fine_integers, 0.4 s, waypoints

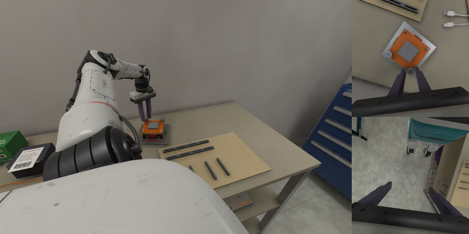R 371 -104 1206, 0 0 -100, 0 100 0, 128. L 184 799 935, 0 0 -100, -91 -43 0, 33. Base. Head 70 33. Camera 101 84 1393, 29 79 -54, 94 -34 0
37120,-10393,120558,16,31405,30,12800,18383,79946,93468,26512,-16839,-28,3278,0,0,0,12203,5745

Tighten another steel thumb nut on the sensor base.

37075,-10453,120585,14,31406,29,12800,18314,79758,93468,31170,-3687,-30,3277,25,1,0,12191,5745
